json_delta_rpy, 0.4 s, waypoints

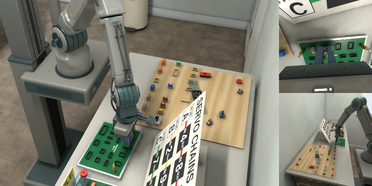R 393 -303 893, 0 0 -100, -7 -100 0, 11. Base. Camera 653 -1046 1835, -21 71 -67, 96 28 0

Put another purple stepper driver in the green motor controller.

{"arm": {"position": {"x": -0.7, "y": -2.0, "z": -3.5}, "rotation": {"roll": 0.1, "pitch": -0.1, "yaw": 0.0}, "grip": 0.00}}
